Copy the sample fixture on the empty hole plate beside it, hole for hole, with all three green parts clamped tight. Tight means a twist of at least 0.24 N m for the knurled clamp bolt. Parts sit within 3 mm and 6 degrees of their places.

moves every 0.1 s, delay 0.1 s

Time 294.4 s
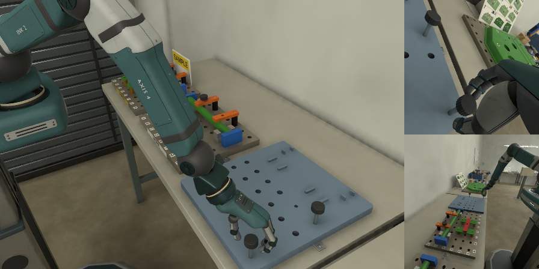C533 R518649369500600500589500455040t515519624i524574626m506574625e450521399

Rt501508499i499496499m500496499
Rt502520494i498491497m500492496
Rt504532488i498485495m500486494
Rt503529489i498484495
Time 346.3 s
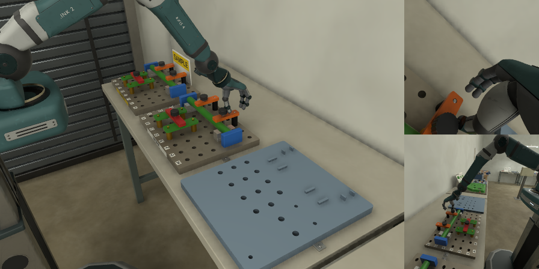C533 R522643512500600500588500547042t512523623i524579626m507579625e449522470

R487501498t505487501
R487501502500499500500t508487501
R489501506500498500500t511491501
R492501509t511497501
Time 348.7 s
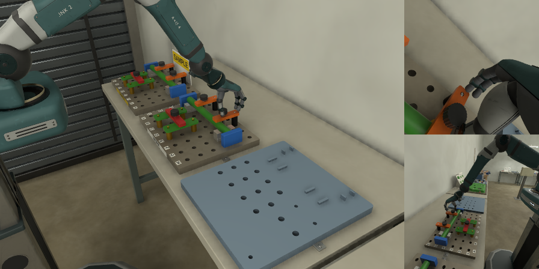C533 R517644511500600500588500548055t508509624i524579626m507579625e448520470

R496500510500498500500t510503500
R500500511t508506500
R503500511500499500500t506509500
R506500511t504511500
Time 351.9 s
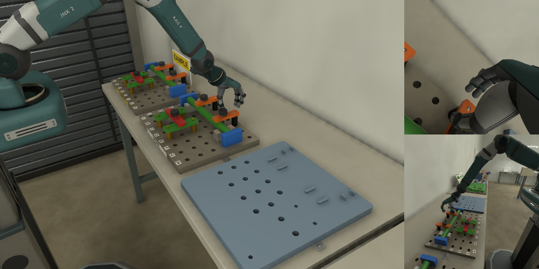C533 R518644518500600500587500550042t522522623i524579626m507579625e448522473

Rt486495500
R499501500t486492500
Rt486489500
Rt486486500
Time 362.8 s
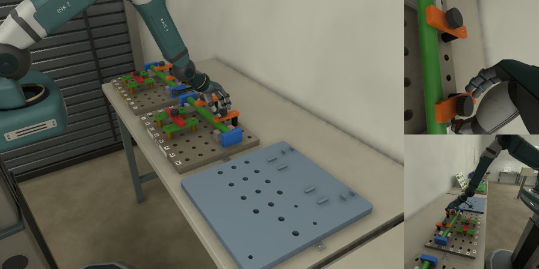C533 R511644511539590479547500588050t515514624i524579626m507579625e445517473

hold
Rt500505500i500495500m500496501
hold
Rt500505500i500494500m500495500
Rt500504500i500494500m500494500
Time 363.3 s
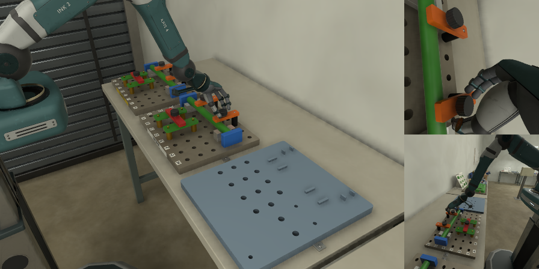C533 R511644511539590479547500588044t515518624i524576626m507577626e445517473

Rt500504500i500494500m500494500
Rt500504500i500494500m500495500
Rt500504500i500494500m500494500
Rt500504500i500494500m500494500
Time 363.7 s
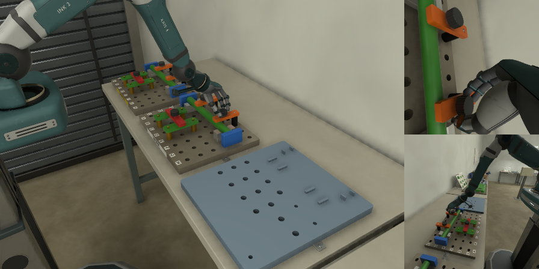C533 R511644511539590479547500588031t515523625i524568626m507569626e445517473

Rt500505500i499499500m500494500
Rt500502499i499497499m500499499
Rt501516496i498490497m499493497
Rt502529490i498483494m499486493
R500500499500501501500t503532488i498481494m499484493
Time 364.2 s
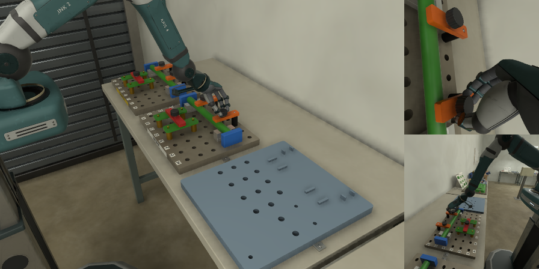C533 R511644511539590479547500588024t515526624i524566626m506565625e445518473

R501499499503505504500t503533487i497481493
R502499499505510507500t504534486i496480493m499484493
R502499499507513509500t504536485i496479492m500482492
R503499499507514510500m500482492
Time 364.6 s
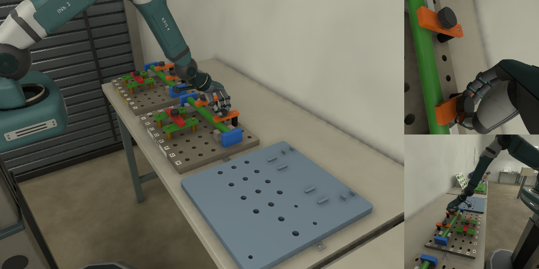C533 R511644511531593481555499584023t514527624i524565626m505565625e445517473

R503499498507514510500
R503499498508515509500t507537484
R502499498509516508500
R502499497509516508500
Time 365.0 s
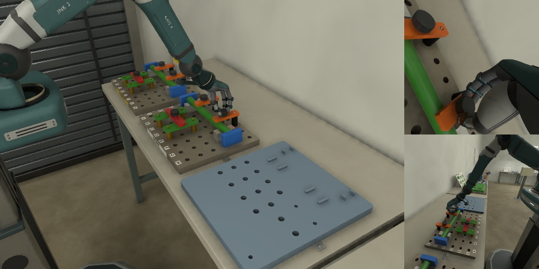C533 R511644511514598486571499570023t512526624i524564625m507564624e446517472

R502499497509516507500
R502500497509516507500
R501500497509516506500
R501500497510516506500t510537484
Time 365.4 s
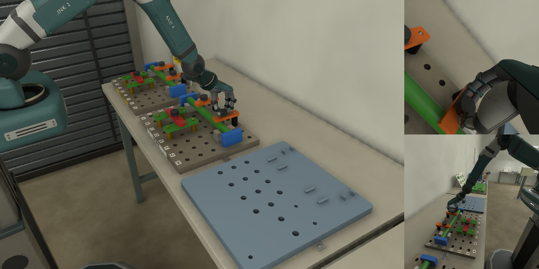C533 R511644511502600497585500553023t511527624i524564625m507565624e446517470

R501500497510516505500
R501500496511516504500t513537484
R500500496511516504500
R500500496512516503500
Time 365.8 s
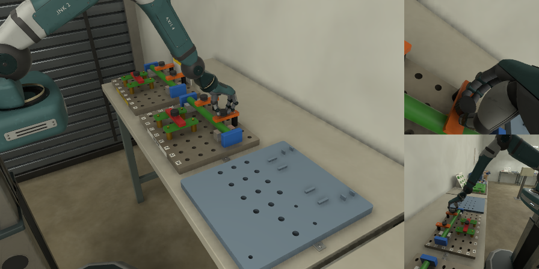C533 R511644510496599514595499530022t510527624i525564625m507565625e447517469

R500501496512516503500
R499501496513516502500t515536484i496479492
R499501497513515501500
R499502497513514501500
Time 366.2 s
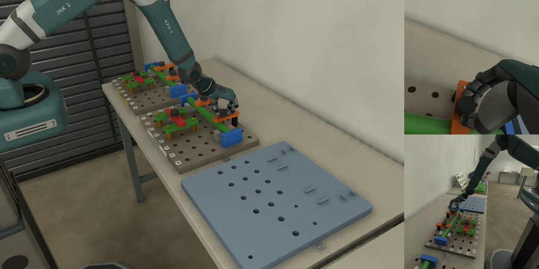C533 R511644510498596529599499511022t509528623i525564626m507565625e447518469

R499502497511512501500
R500502498509510501500t518535484m498480491
R500501498506506501500
hold
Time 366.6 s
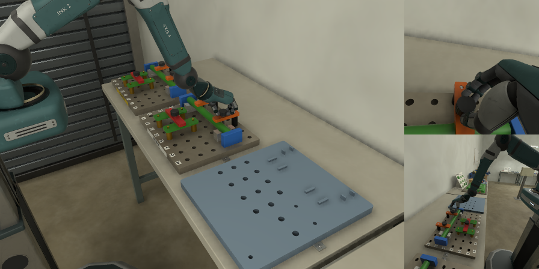C533 R511644510502590543600500496021t508529623i525565626m507566625e448518468

R500501499501501500500t520535485i495477491
hold
hold
Rt514526491i497483494m498485494
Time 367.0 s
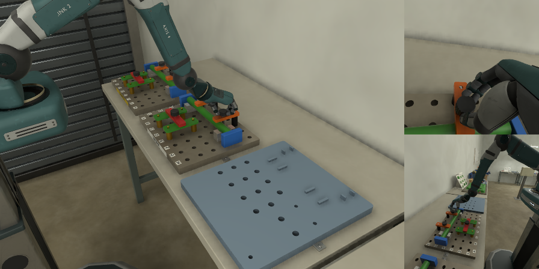C533 R511644510502590543600500496022t509529623i525565626m507566625e448518468

Rt505508499i499495499m499495499
Rt500499500i500501500m500501500
R500500500t500497500i500503500m501504500
Rt501495500i500506500m501505500
Rt504487501i500513499m500513500
Rt506489501i499510499m499510500
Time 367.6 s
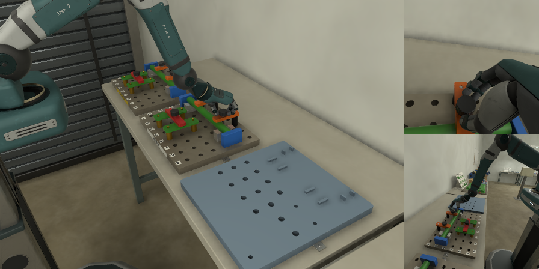C533 R511644510502590543600500495029t508525623i525569626m507570625e448518468

Rt505494501i499505499m499504500
Ri499500500
Rt501501500
R501500500499499500500t501501500
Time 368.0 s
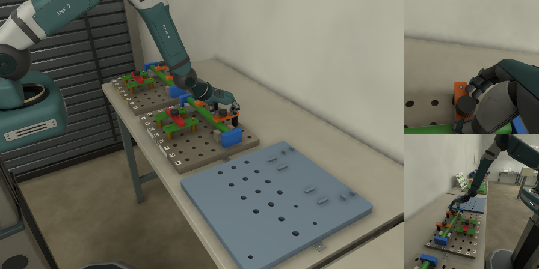C533 R511644510502590544600500495048t514515624i524578626m506578626e448518468

R501500501495495499500i500499500
R501500501492491499500
R500499502489488499500
R500499502488487499500
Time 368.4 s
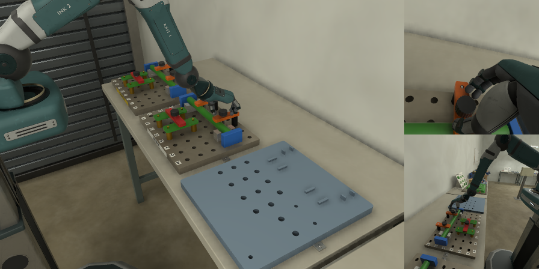C533 R511644510499594534600499506046t515516624i524577626m506577626e448518468

R501499502488486498500
R501499502488485498500
R500499503488485498500
R500500503489485498500
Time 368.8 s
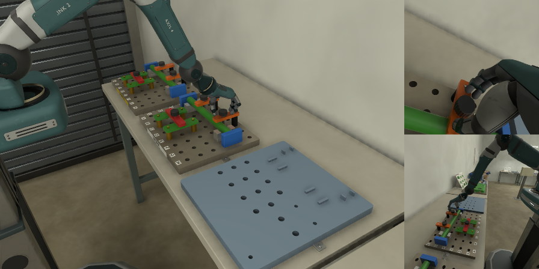C533 R512644510497598519597498525046t515516624i524577626m506577626e447518469

R499500502489485497500
R499500502490485496500
R499499502491485495500
R499500502491485495500
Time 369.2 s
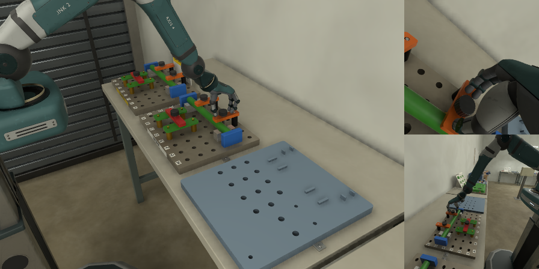C533 R511644510500600503589499545046t515516624i524577626m506577626e447517470

R499500502491485495500
R499500502491485494500
R499500502491485493500
R498500501492485492500
